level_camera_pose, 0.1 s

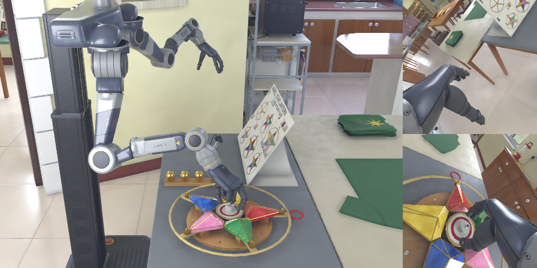R 97 791 1167, 1 100 0, 87 0 -49, 54, tips 14 12 124, 24 81 126, 6 81 125, -10 41 65, -22 40 58. L 43 651 2171, -1 100 0, -91 0 42, 96, tips 15 12 123, 21 -106 124, 4 -106 125, -13 -107 122, -28 -104 102. Base. Camera 1650, 0 43 91, 100 -1 0
R524698542501600500587500451054t500500500i500500500m500500500r500500500l500500500 L511663793499600500409500542096t500500500i500500500m500500500r500500500l500500500 B500500500

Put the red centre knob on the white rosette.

R524690548500600500592500461054r500499501l501500500
